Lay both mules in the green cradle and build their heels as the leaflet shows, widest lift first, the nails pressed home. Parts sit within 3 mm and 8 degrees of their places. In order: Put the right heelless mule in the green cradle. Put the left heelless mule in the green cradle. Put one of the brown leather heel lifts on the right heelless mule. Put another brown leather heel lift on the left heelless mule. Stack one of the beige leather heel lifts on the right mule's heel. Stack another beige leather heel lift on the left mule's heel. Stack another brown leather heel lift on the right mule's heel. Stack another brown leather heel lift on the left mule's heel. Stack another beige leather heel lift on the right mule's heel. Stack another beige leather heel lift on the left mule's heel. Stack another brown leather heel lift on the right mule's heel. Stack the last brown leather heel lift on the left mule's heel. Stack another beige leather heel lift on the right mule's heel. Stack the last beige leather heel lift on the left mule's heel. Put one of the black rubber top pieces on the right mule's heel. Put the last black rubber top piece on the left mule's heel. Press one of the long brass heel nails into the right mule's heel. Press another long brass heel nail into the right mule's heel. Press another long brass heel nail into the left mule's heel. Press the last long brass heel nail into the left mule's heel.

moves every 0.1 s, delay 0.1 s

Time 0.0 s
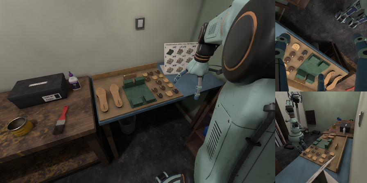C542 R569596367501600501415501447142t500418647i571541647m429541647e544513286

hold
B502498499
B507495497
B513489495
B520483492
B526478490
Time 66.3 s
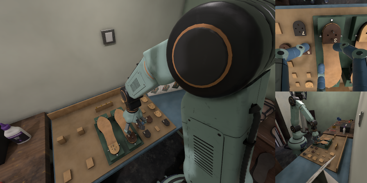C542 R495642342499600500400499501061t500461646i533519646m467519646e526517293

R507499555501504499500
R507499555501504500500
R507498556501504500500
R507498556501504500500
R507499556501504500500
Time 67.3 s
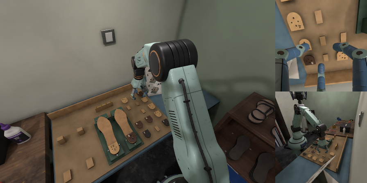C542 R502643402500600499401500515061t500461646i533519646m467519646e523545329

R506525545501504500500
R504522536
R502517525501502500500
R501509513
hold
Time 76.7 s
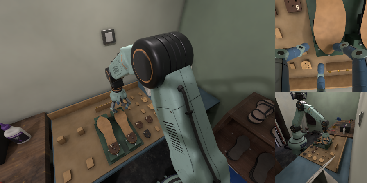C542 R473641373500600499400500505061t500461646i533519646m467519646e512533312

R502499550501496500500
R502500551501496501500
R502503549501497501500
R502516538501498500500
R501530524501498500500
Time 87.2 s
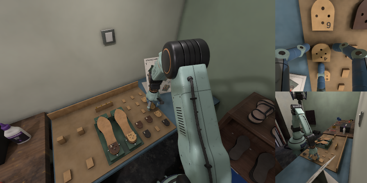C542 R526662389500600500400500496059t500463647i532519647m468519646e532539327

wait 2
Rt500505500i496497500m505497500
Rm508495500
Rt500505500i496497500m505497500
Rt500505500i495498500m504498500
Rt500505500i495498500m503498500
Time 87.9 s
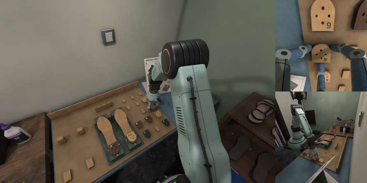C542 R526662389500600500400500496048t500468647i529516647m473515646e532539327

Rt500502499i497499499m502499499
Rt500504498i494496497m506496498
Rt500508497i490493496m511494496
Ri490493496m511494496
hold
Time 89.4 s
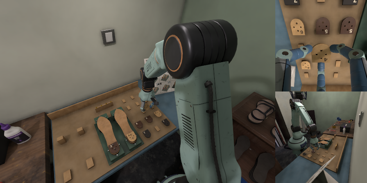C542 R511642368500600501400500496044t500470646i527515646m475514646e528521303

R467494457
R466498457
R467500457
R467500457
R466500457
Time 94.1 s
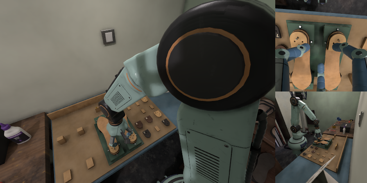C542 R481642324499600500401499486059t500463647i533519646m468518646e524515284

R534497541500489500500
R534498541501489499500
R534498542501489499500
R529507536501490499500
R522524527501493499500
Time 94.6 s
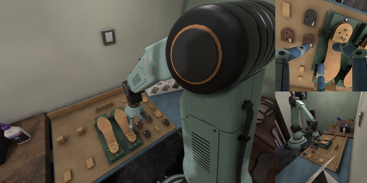C542 R499642346499600500406499466059t500463647i533519646m468518646e527517292

R513533516501496499500
R505530507
R501520501
R500509499
R500502499500500500500
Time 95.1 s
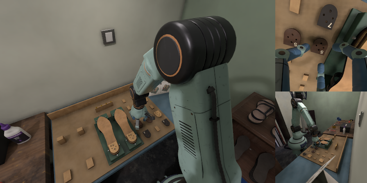C542 R502654350500600500407500462059t500463647i533519646m468518646e524522302

hold
hold
R501509502
R501518502
R501519502
R500515501
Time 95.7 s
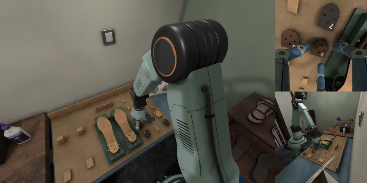C542 R503659350500600500407500462059t500463647i533519646m468518646e522525306

R500508500
R500503499
hold
hold
Rt500505500i495497500m505498500
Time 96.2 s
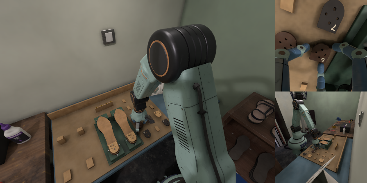C542 R503662350500600500407500462059t500463647i533519646m468518646e521526308

Ri491495500m509496500
Rt500505500i496498500
Rt500505500i496498500m504498500
Rt500501500i499500500m499500500
Rt500503499i494497498m503498499
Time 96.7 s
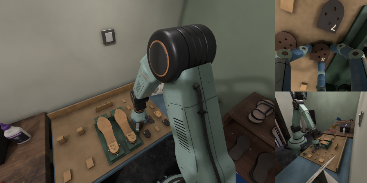C542 R503662350500600500407500462046t500469647i527516647m474515646e521526308

Rt500506498i490494497m508495497
Rt500507497i490493496m510494496
Rt500507498m509495497
hold
Rm508497498
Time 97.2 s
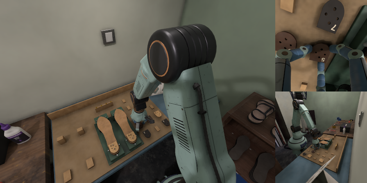C542 R503662350500600500407500462043t500469646i525515646m476514646e521526308

hold
hold
R499493499
R498484497
R496473493
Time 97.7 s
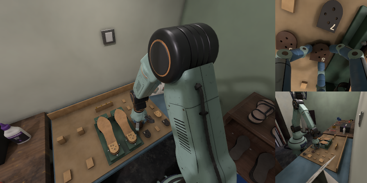C542 R502659350500600500407500462043t500469646i526514646m476514646e522524305

R494465489500501500500
R489461481
R484464473499502500500
R479474466499502500500
R478486463498503500500
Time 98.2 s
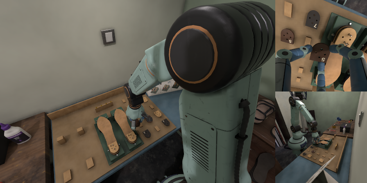C542 R495641338500600500406500465043t500469646i526514646m476514646e528515288

R481494469
R485499476499502501500
R492501487
hold
R500500500499500500500
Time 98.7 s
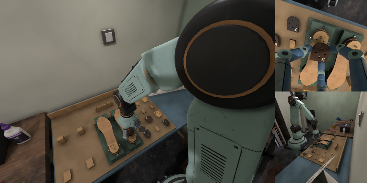C542 R489639327499600499405499468043t500469646i526514646m476514646e529514283

hold
hold
hold
hold
R504505497
R507511494500501500500
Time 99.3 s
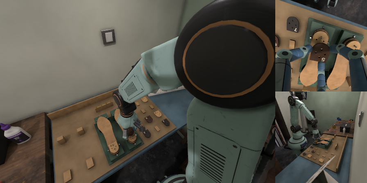C542 R490640327499600499405499468043t500469646i526514646m476514646e528514283

R507513494
R506511495
R503508498
R500505499
R499504501
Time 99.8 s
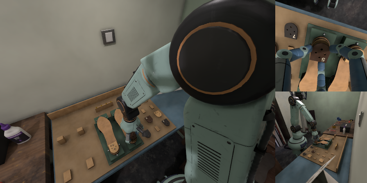C542 R492645325499600499405499469043t500469646i526514646m476514646e527514285

R499504501
R500505501
R500507500
hold
hold
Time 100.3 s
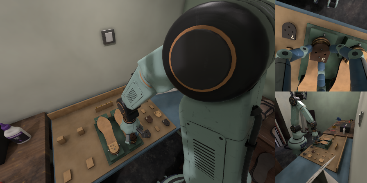C542 R492648325499600499405499469043t500469646i526515646m476514646e525515287

hold
Rt500505498i493495497m506498498
Rt500502499i498498499m502499499
Rt500499500i501501500m499500500
Rt500497500i502502500m497501500
Rt500495500i504502500m495503500
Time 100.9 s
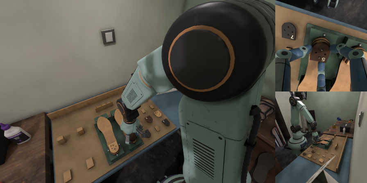C542 R492648325499600499405499469046t500468646i527516646m475515646e525515287

Rt500494500i505503500m493504500
Rt500497500
hold
R500499500
R502492502
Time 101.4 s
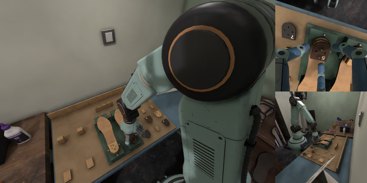C542 R492648325499600499405499469058t500463646i532518646m468519646e526515286

R505485506500501500500
R513485517500504500500
R522489528500507500500
R528494536500508500500
R530499539501509499500
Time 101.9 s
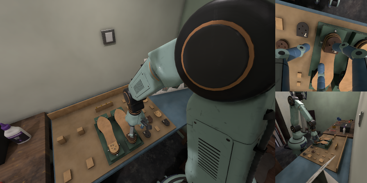C542 R499642334499600499403499476058t500463646i532519646m468519646e529514285

R530507539501509499500
R530514538501508499500
R528521536501508499500
R524525532501507499500
R519523524501505499500
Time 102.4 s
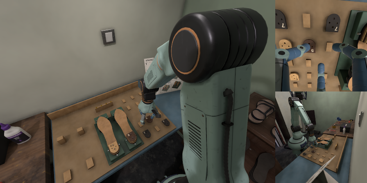C542 R514648354499600499400499491058t500463646i532519646m468519646e530519298

R514517517501504499500
R507509508
hold
hold
hold
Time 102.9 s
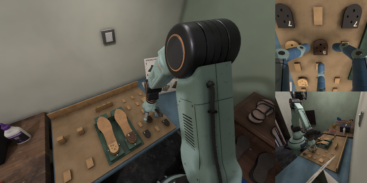C542 R519654360500600500400500496058t500463646i532519646m468519646e530524308

hold
R500509501
R501518502500501500500t500503499i495497499m505497499
R501519501t500499500i500500501m500500501
R500516501t500503500i496498500m504498500
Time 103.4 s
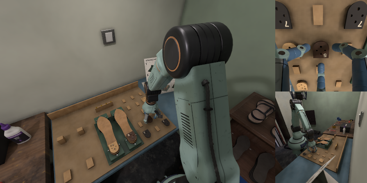C542 R520660361500600500400500496054t500464646i530517646m470517646e529527311

R500509500t500499501i501501501m499501501
hold
Ri502501500m498501500
hold
Rt500505500i495497500m504497500
Ri495497500m504497500
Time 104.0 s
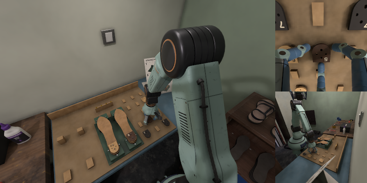C542 R520662361500600500400500496056t500464647i531518647m469518647e529528313

Rt500505500
Rt500505500i495497500m504498500
Rt500505500m504498500
Rt500502499i496498499m503498499
Rt500505498i492495497m507496498
Rt500507497i490493495m509495496
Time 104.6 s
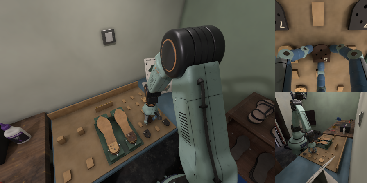C542 R520662361500600500400500496044t500470647i526515647m474515647e529528313

Ri491494496
Rm508496497
hold
hold
R496495496i492494497
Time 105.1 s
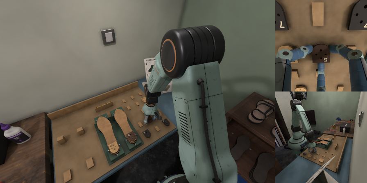C542 R520662361500600500400500496042t500470646i525515646m475514646e529528313

R491488491
R484478485
R478471481
R474467476
R471467473
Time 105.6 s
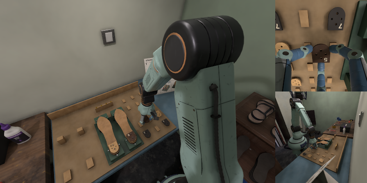C542 R510650352500600500400500497042t500470646i525515646m475514646e528520300

R468471470
R465478468
R462486466
R461494465499500500500
R460498463i492493497m506495498
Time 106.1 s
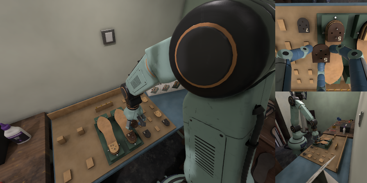C542 R491640334501600501400501497042t500470646i525515646m475514646e527515286

R460499464
R461500464
R464501466
R470501472
R477501480
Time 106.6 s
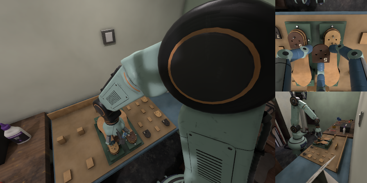C542 R472639316501600501400501497042t500470646i525514646m475514646e522515282

R488501490
R496500497499500500500
hold
hold
hold
hold
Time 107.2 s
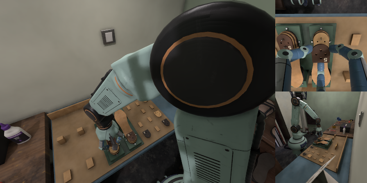C542 R469639313501600500400501497042t500470646i525514646m475514646e521515282

hold
R503506496
R505512492
R504514492
R503512495
R501508498
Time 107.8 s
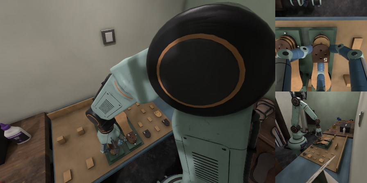C542 R471644311501600500400501497042t500470646i525514646m475514646e519516283

R500505500
R499504500
R499504501
R500505501
R500506500
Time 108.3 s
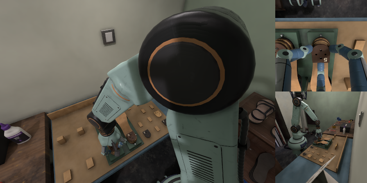C542 R470647311501600500400501497042t500470646i525514646m475514646e517517284

R500504499
hold
Ri493493497m507497498
hold
Rt500506498i494494497m505497498
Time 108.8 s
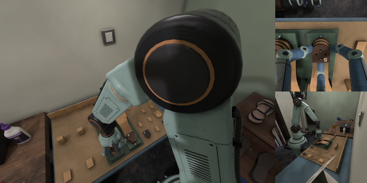C542 R470648310501600500400501497042t500470646i525514646m475514646e516517284

Rt500502499i498499499m502499499
Rt500499500i500501500m499500500
Rt500497500i502502500m497501500
Rt500495500i504503500m495502500
Rt500494500i506504500m495503500
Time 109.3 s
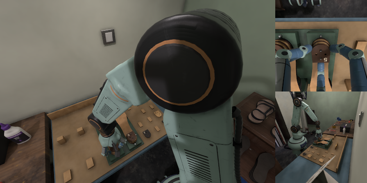C542 R470648310501600500400501497048t500467646i528516646m472515646e516517284

Rt500497500i504503500
hold
R501499501
R502492502
R505486505
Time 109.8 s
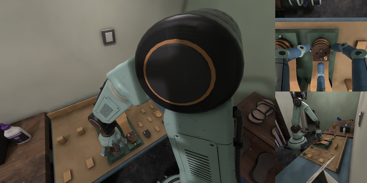C542 R471648311501600500400501497057t500464646i532518646m469517646e517517284

R516486514m500501500
R526490524
R533494531
R536497534500500500500
R537498535
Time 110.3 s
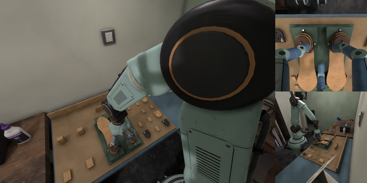C542 R484642324500600499400500496057t500464646i532518646m469518646e525515284

R538498535
R538498535
R537498535
R538498536
R538499536
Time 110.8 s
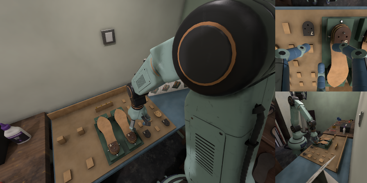C542 R505641343500600499400500496057t500464646i532518646m469518646e530515289

R538502535501500500500
R536506534
R536512534
R535517533
R532521531
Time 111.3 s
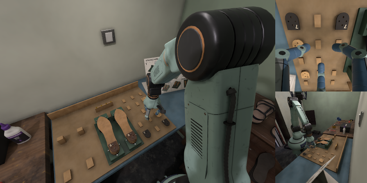C542 R524645361499600499400499496057t500464646i532518646m469518646e533520302

R529524529
R523520522
R517514515
R509508508501499500500
hold
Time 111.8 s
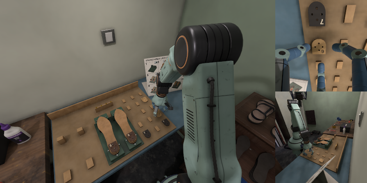C542 R535654372499600499400499496057t500464646i532518646m469518646e536527314

hold
hold
hold
R501509500
R502518500t500504499i495497499m505497499
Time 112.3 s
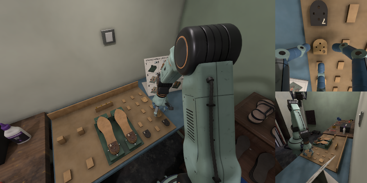C542 R535656372500600500400500495057t500464646i532518646m469518646e536528315

R502519500t500500501i500499500m499500500
R501515500t500503499i496497499m504498499
R500509500t500499501i501501501m499501501
hold
Rm498501501
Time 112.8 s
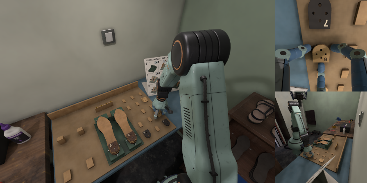C542 R536662372500600500400500495052t500465646i529517646m471517646e536531319

hold
Rt500506500i495497500m504497500
hold
Rt500506500m504497500
Rt500505500i495497500m504498500
Rt500502500i499499500m502499500
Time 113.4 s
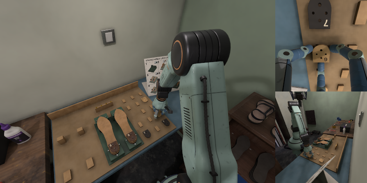C542 R536662372500600500400500495043t500471647i526515647m474515647e536531319

Rt500505498i495497498m504498498
R500500500t500508497i491494496m508495497
Ri490494496m509495497
Rm508496497
hold
hold
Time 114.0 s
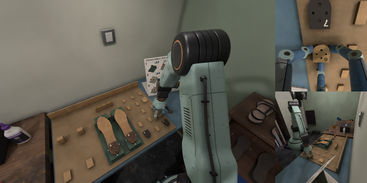C542 R536662372500600500400500496040t500472647i524515647m476514646e536531319

hold
R497495496
R492489492
R486481487
R482475482i492493496m506496498
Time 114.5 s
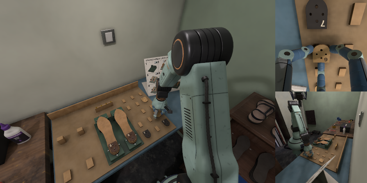C542 R534660370500600500400500495040t500472647i524515647m476514646e535529316

R478470478500500499500
R475468476
R471471473499500500500
R469476470
R467483468
